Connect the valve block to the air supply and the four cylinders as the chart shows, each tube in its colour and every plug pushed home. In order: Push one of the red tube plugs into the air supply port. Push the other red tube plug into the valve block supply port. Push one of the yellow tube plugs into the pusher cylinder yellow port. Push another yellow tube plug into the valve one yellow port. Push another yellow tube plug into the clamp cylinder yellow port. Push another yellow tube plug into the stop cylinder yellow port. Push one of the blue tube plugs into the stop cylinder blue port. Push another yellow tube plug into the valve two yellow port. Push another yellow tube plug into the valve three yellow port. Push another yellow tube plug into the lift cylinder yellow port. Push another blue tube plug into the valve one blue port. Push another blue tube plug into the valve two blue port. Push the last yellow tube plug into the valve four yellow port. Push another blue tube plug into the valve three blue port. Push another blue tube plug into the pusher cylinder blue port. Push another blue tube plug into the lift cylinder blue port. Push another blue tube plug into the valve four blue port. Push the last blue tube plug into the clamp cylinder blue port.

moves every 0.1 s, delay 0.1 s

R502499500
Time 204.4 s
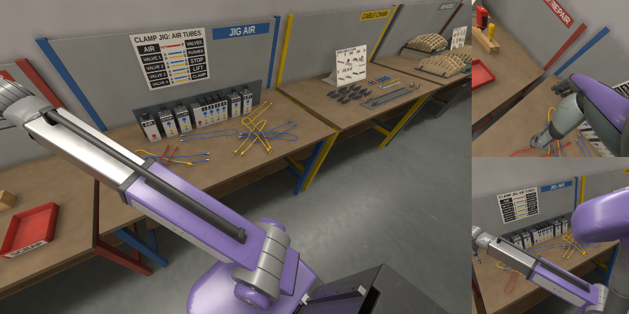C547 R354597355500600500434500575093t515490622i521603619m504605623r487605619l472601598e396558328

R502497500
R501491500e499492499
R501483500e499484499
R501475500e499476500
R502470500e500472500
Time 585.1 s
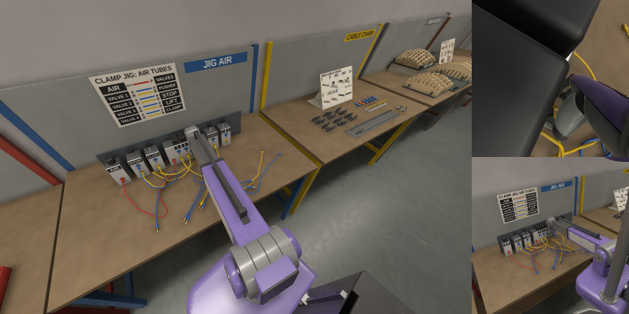C547 R435698441447584492577552537000t518537603i520559605m507532569r492529564l483531556e452638409

Rt502507495i501489493
Rt502508495i501487492
Rt503509494i502485489l501500501
R500500501t501511495i500489492m500500501
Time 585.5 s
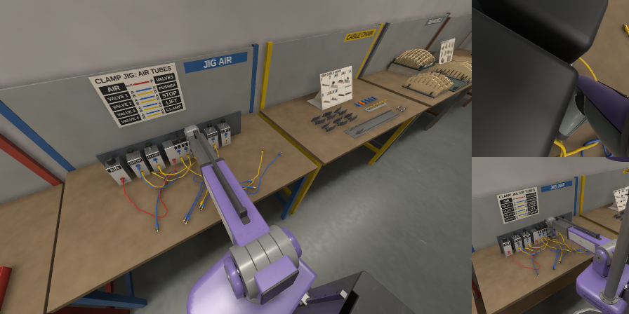C547 R434698442446584492577552538000t518541600i522551601m507532569r492529564l483531556e452638410

R500499501t501513494i501488491
R501499499
Rt502513493
Rt502513493i503487490
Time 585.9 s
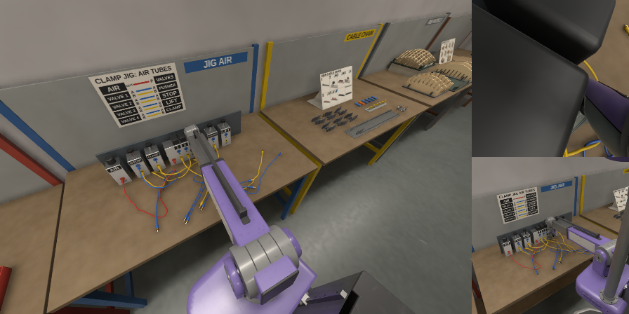C547 R434698442447584492577552537000t517543601i520551602m507532570r492529564l483531556e452639410

Rm500500499
Rt503513492
Ri503487489
Rt503514492
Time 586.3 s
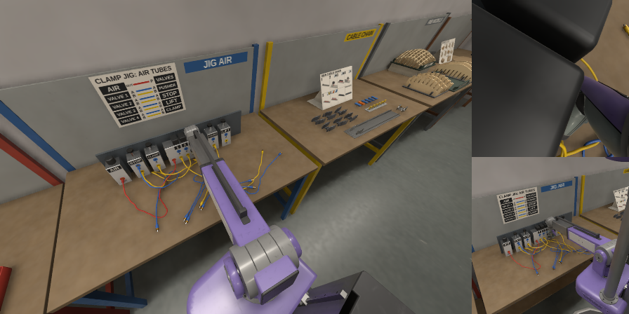C547 R434698442447584492577552538000t517543601i520551602m507532570r492529564l483531556e452639410

hold
hold
Rt502511493i502489491m500500502r499500500l500500502
R501498500t501501500i500500498m500501508r500500503
Rt500490502i498513502m500503513r499501510l500500509
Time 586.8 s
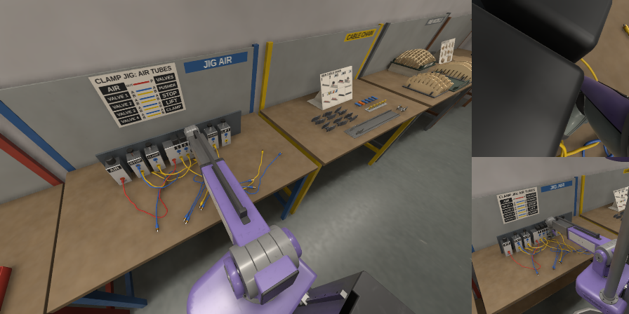C547 R434698442447584492577552538000t517543601i520552602m507532572r492529565l482531557e452638410

Rt500486502i498516503m499504515r500501507l500501512
Rt500486502i498514503
Rt500491501m499501505r500501503
Rt500495501r499501503
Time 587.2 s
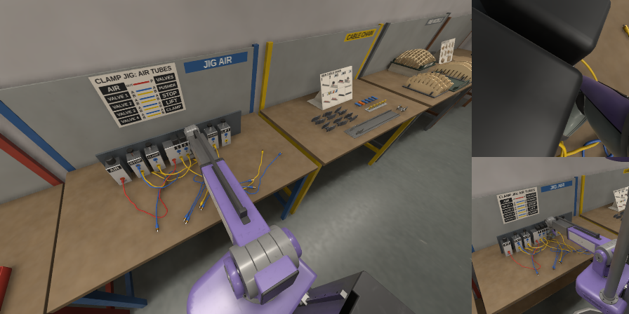C547 R434698442447584492577552538008t517529604i518568605m506536586r492530574l482531568e452638410

Rr499501503l500501502
Rr500501503l500501502
hold
R501494498r500500501
R502486497l501500501
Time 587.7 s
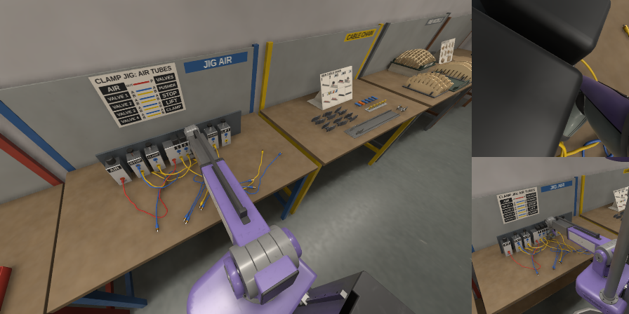C547 R434698442447584492577552537011t517526604i518569605m506536587r492532578l481532570e452638410

R504477493500499499500
R509473488501496497500
R513477484503491494500
R516489484505485490500
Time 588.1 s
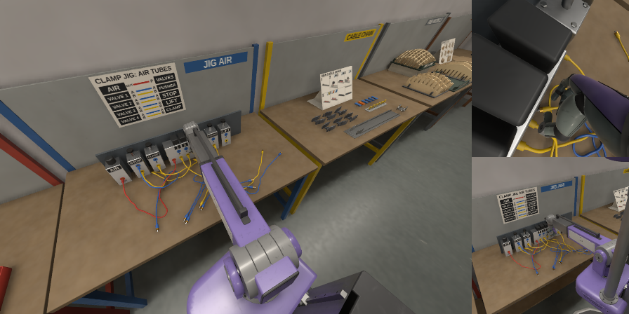C547 R437689438450586491576549542011t517526604i518569605m506536587r491531578l482532571e453631405

R516501488506481487500
R516507491507479485500
R516508491508479485500
R516507490510479486500
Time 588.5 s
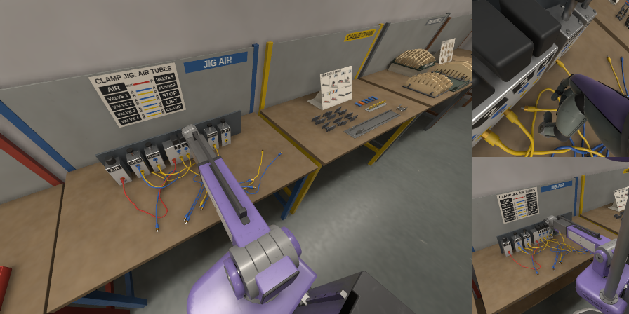C547 R443691434469594488570531564011t517526604i518569605m506536587r491531578l482532571e454633397

R515507490511479487500
R515507489512479488500
R515508490512481489500
R514507491511483491500
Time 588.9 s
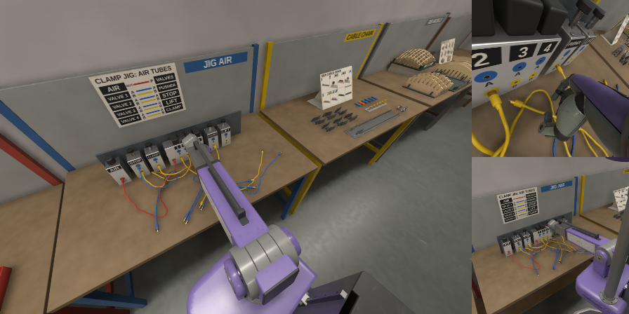C547 R449694431487599496553510584011t517526604i518569605m506536587r491531578l482532571e457638386

R511506492509486492500
R508504494507490495500
R505502496505494497500
R503501498503497499500
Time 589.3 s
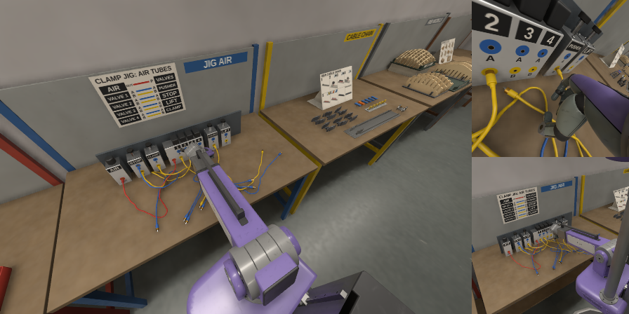C547 R453696429494600505540498592011t517526604i518569605m506536587r491531578l482532571e460642378

hold
hold
R501499500500500500500
R500500500t501501500i500499500
R498505502500498500500t500503499i500497499m500500499r500500499l501500499
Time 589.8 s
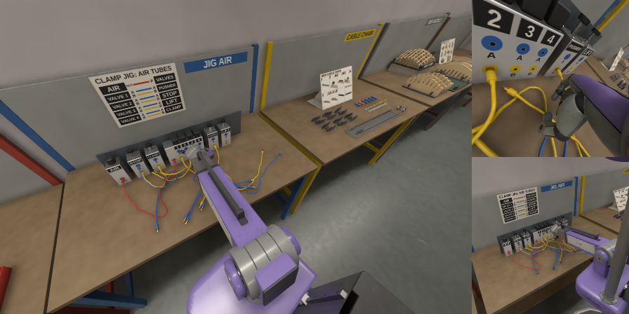C547 R453696429495600506539497592011t517526604i518568605m506536587r491531578l482532571e460642378

R495511504500496500500t500501500i500499500m500501500r500500499l501500500
R493517506500493500500r499500500
R492520507500493500500r499500500
R493520505500494500500r500499500
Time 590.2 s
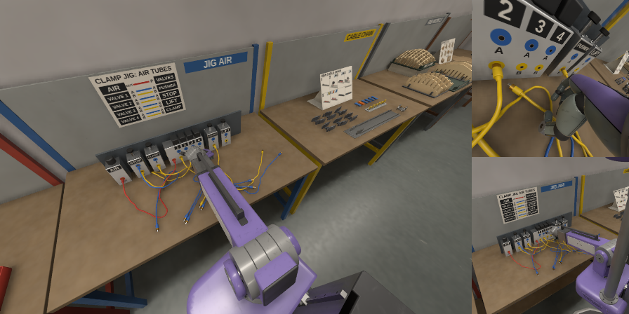C547 R451702431495600505532497595010t517528604i518567605m506536586r491531578l482532570e460647380

R495518503r501500500
R498514501
R499510501
R500506500
